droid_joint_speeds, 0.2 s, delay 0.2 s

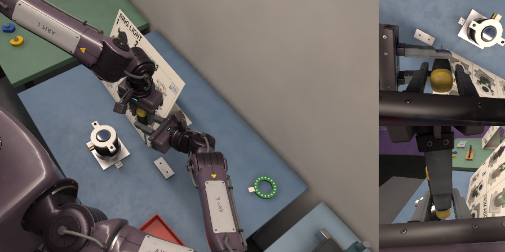R joints 106 71 -124 121 -6 43 -112, 405 -60 1134, -8 97 -25, 100 8 0, 32. L joints 145 -2 -121 100 -46 50 25, 405 -61 1158, -2 1 -100, -15 99 1, 44. Torso joints 794. Base. Camera 73 -474 1937, 43 32 -85, 64 -77 4

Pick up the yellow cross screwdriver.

[0.00, 0.00, 0.00, 0.00, 0.00, 0.00, 0.00, 1.00, 0.00, -0.01, 0.00, -0.01, 0.00, 0.01, 0.00, 0.95, 0.000, 0.000, 0.000, 0.00]
